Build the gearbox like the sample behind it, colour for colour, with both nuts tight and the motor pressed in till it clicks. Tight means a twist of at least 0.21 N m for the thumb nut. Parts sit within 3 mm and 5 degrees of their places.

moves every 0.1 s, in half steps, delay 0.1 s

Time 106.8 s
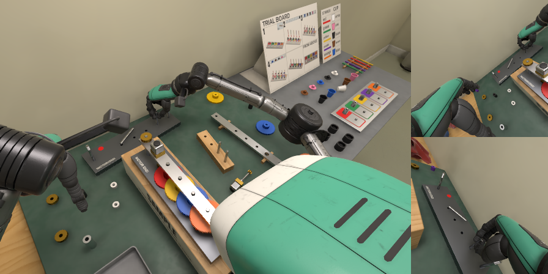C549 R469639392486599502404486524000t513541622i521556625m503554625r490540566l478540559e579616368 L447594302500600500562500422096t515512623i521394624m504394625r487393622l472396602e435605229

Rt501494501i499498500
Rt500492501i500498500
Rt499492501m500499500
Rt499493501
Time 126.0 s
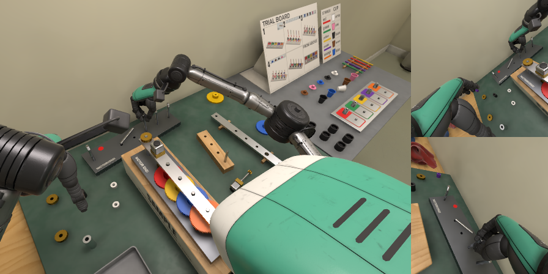C549 R461634383497600495403498524000t515541624i520559626m503552625r490540566l478540559e566611364 L447594302500600500562500422096t515512623i521394624m504394625r487393622l472396602e435605229

R500506500
R500506500
R500508500
hold
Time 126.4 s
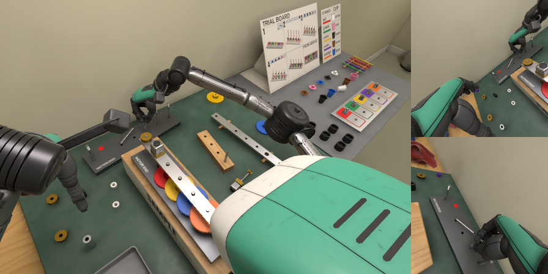C549 R461635383497600495403498524000t515541624i520558626m503552625r490540566l478540559e566611364 L447594302500600500562500422096t515512623i521394624m504394625r487393622l472396602e435605229

hold
hold
R502496501
R502494501t500501499
R502492501
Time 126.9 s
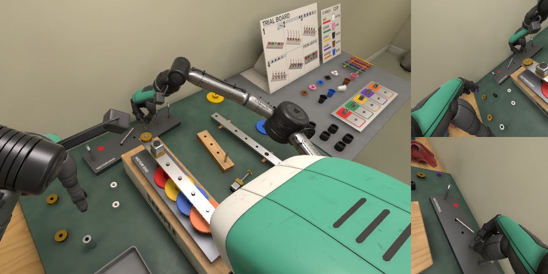C549 R461636383497600495403498524000t515541624i520558626m503553625r490540566l478540559e566612364 L447594302500600500562500422096t515512623i521394624m504394625r487393622l472396602e435605229

hold
hold
hold
R500498500
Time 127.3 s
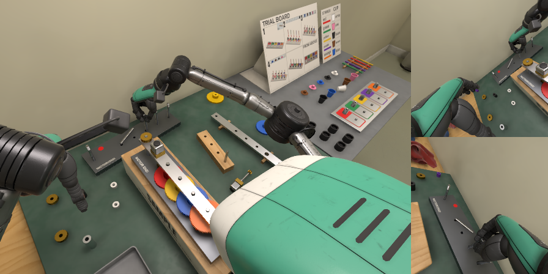C549 R461635384497600495403498524000t515541623i520558626m503553625r490540566l478540559e566611364 L447594302500600500562500422096t515512623i521394624m504394625r487393622l472396602e435605229

R500496500500500503500
hold
R499498502500500503500
hold
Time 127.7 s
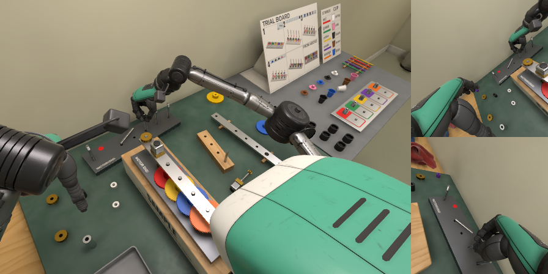C549 R461635384495600495403497524000t515541623i520558626m503553625r490540566l478540559e566611364 L447594302500600500562500422096t515512623i521394624m504394625r487393622l472396602e435605229

hold
hold
R500502500
hold
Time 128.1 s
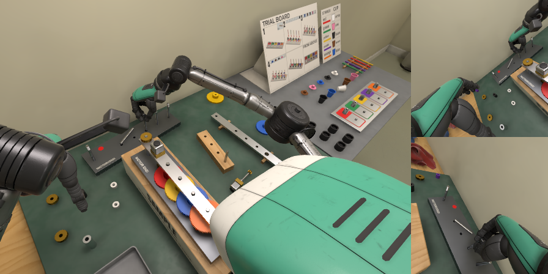C549 R461635384495600495403496524000t515541623i520558626m503553625r490540566l478540559e566612364 L447594302500600500562500422096t515512623i521394624m504394625r487393622l472396602e435605229

R500504500
R500504500
R500504500
R500504500
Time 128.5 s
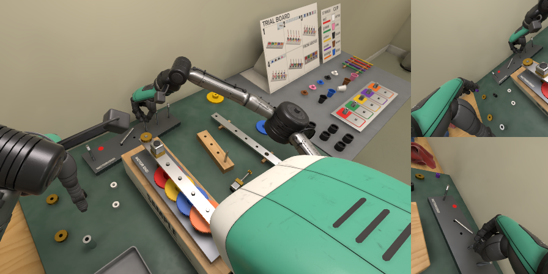C549 R461636384495600495403496524000t515541623i520558626m503553625r490540566l478540559e566612364 L447594302500600500562500422096t515512623i521394624m504394625r487393622l472396602e435605229

R500504500
R503504500
hold
hold
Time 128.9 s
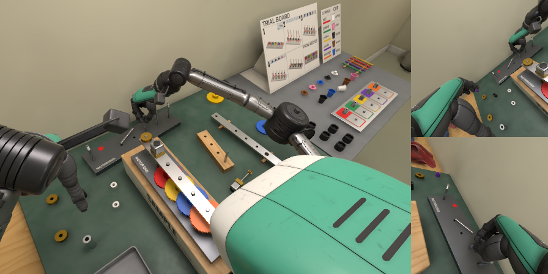C549 R461637384495600495403496524000t515541623i520558626m503553625r490540566l478540559e566613364 L447594302500600500562500422096t515512623i521394624m504394625r487393622l472396602e435605229

hold
R498500499
R498502499
R500504500
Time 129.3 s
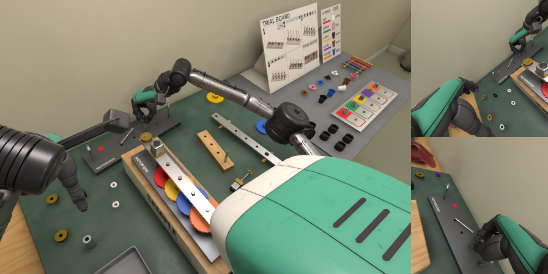C549 R461637384495600495403496524000t515541623i520558626m503553625r490540566l478540559e566613364 L447594302500600500562500422096t515512623i521394624m504394625r487393622l472396602e435605229

R500504500
R500504500
R500504500
hold
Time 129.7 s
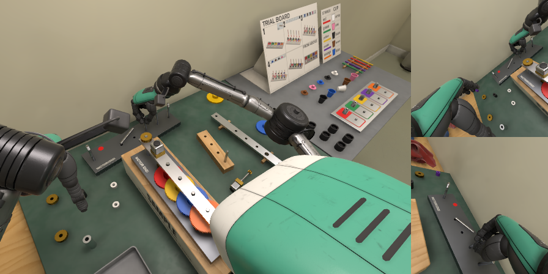C549 R461638384495600495403496524000t515541623i520558626m503553625r490540566l478540559e566613364 L447594302500600500562500422096t515512623i521394624m504394625r487393622l472396602e435605229

hold
hold
R501502498
R501506498
R500506500
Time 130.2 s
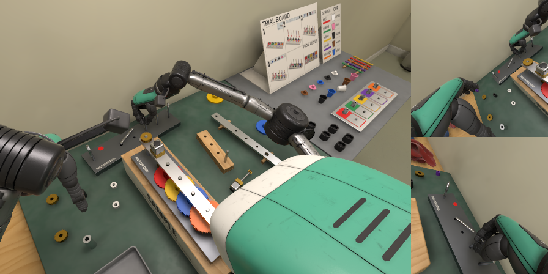C549 R461639384495600495403496524000t515541623i520558626m503553625r490540566l478540559e566614364 L447594302500600500562500422096t515512623i521394624m504394625r487393622l472396602e435605229

hold
hold
R501500498
hold
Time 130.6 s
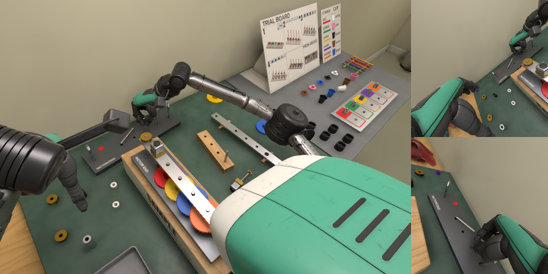C549 R461640384495600495403496524000t515541623i520558626m503553625r490540566l478540559e567614365 L447594302500600500562500422096t515512623i521394624m504394625r487393622l472396602e435605229

hold
Rt499492501
Rt500493500
hold
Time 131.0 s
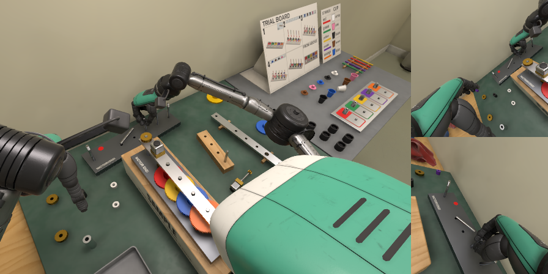C549 R461640384495600495403496524003t515538624i520558626m503553625r490540566l478540559e567614365 L447594302500600500562500422096t515512623i521394624m504394625r487393622l472396602e435605229

Rt500492500i500501500
Rt499490500i500501500
Rt498491501i500501500
Ri500499500
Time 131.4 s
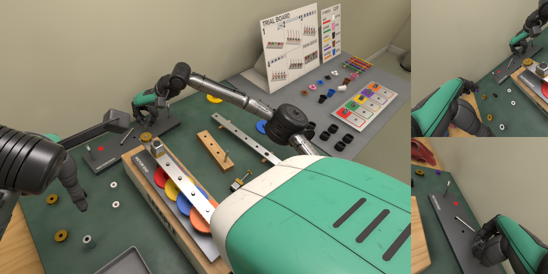C549 R461640384495600495403496524013t514528624i520559626m503553625r490540566l478540559e567614365 L447594302500600500562500422096t515512623i521394624m504394625r487393622l472396602e435605229

Ri500499500
hold
hold
R497498500
R492494501
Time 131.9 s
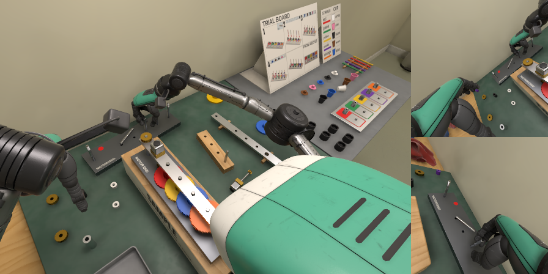C549 R461640384495600495403496524016t513525624i520559626m503553625r490540566l478540559e567614365 L447594302500600500562500422096t515512623i521394624m504394625r487393622l472396602e435605229

R493484499
R497472497t500501500e495480496
R498458496
R497452495
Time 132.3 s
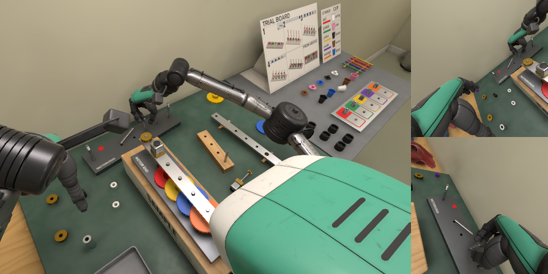C549 R459636384495600495403496524016t513525624i520558626m503553625r490540566l478540559e565612364 L447594302500600500562500422096t515512623i521394624m504394625r487393622l472396602e435605229

R482460485501502498500t501501500
R466474475504504495500
R457488467505504494500
R456494469505504497500t500501500
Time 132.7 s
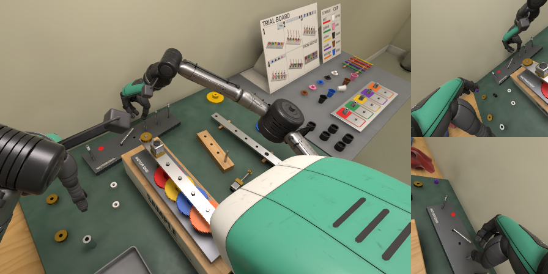C549 R454628380497600497403498526015t514526624i520558626m503553625r490540566l478540559e559607360 L447594302500600500562500422096t515512623i521394624m504394625r487393622l472396602e435605229

R462496474505502497500
R471498478503502497500
R480498486503502497500
R489498491
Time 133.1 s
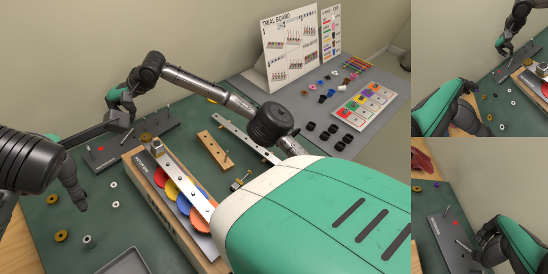C549 R447628375500600499404500528014t514527624i520558626m503553625r490540566l478540559e550604354 L447594302500600500562500422096t515512623i521394624m504394625r487393622l472396602e435605229

hold
hold
hold
Rt500499500i500503501m500499500
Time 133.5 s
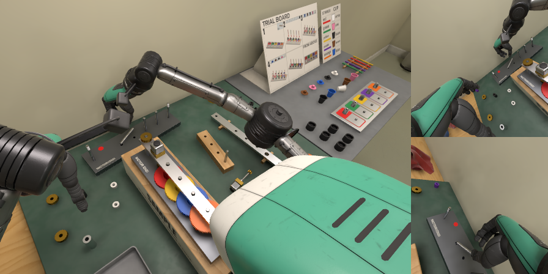C549 R446628374500600500404500528014t514527624i520558626m503553625r490540566l478540559e548604352 L447594302500600500562500422096t515512623i521394624m504394625r487393622l472396602e435605229

Rt500491502i499514503m501495494
Rt500477502i497531502m503486475
Rt501469500i496540498m503489459
Rt501470497i496533495m502496461
hold
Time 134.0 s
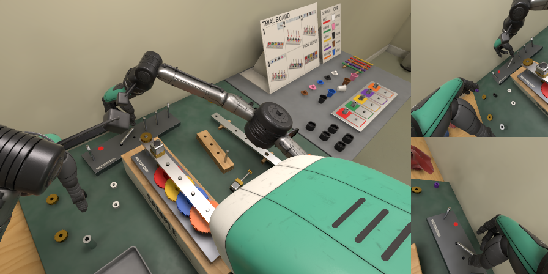C549 R446628374500600500404500528042t514507627i518587629m506539600r490540566l478540559e548604353 L447594302500600500562500422096t515512623i521394624m504394625r487393622l472396602e435606229

hold
Rm500502496
Rm500502497
R500500500t501509501i500495501
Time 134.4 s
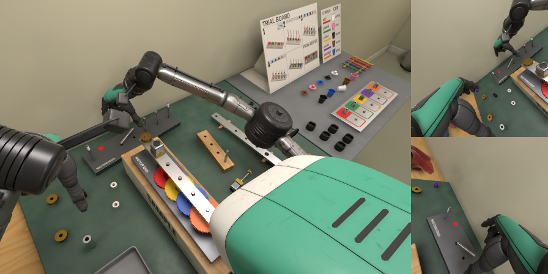C549 R446628374500600500404500528070t515488623i515605624m506542577r490540566l478540559e548604353 L447594302500600500562500422096t515512623i521394624m504394625r487393622l472396602e435606229

R500504500t501515501i500489501
R499510502500502500500t500514499i500488501
R500516503500504500500t500511494i500487495
R500522503500504500500t500510488i500487487
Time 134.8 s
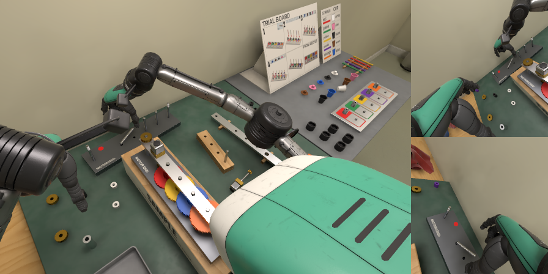C549 R446629375500600500404500529051t515503624i515594625m506544575r490540566l478540559e548605353 L447594302500600500562500422096t515512623i521394624m504394625r487393622l472396602e435605229

R501530506500504500500t501511484i501487483e508508506
R501534506500506500500t501510487i501489487
R501534506500506500500t501512493i501490494
R499532504500506500500t500510498i501490499
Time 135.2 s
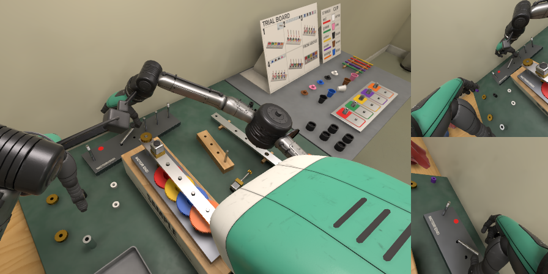C549 R446635376500600500405500532031t517515609i516578609m506544575r490540566l478540559e550606354 L447594302500600500562500422096t515512623i521394624m504394625r487393622l472396602e435605229

R499526504t501512499i501489500
R499520504502504501500i501495500
R500512503t500504500i500498500
Rt500497499i501496498m500500498r500500499
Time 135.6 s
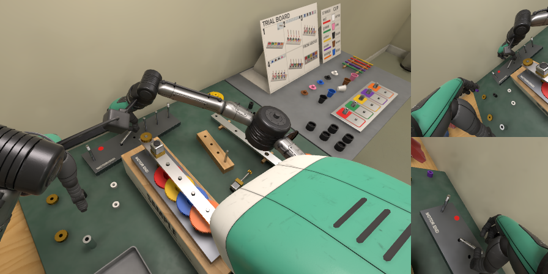C549 R445641377500600500406500535012t517528606i517566608m506544575r490540566l478540559e550609355 L447594302500600500562500422096t515512623i521394624m504394625r487393622l472396602e435605229

R500500500t499495500i500498500m500500499r500500501
Rt500501500
Rm500500501r500500501
hold
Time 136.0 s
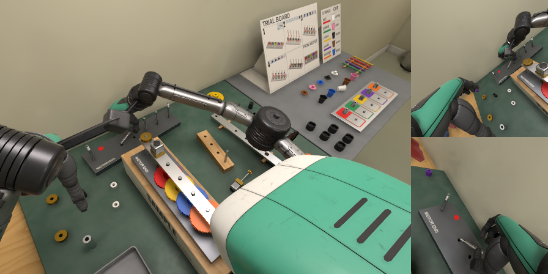C549 R445642377500600500407500536013t517526606i518564607m506544574r490540566l478540559e550610355 L447594302500600500562500422096t515512623i521394624m504394625r487393622l472396602e435605229

R500504503t501504500i500499500
R501514506t501505498i501494498m500500499r500501498l501500499
R501522506t500501500i500498500m499500500r500501500l500499500
R500524503t500502499i500496499r500500499
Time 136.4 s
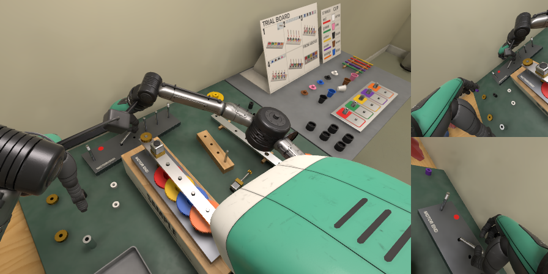C549 R445644377500600500407500536007t518531606i518563607m506544574r490540566l479540559e550611355 L447594302500600500562500422096t515512623i521394624m504394625r487393622l472396602e435605229

R500524500t501508496i502492496m500500498r500500498l500500498
R501524498t500499500i500499500m500500501r500500501l501500500
R501522498t500498502i500503502r500500501
R500516500l500500502
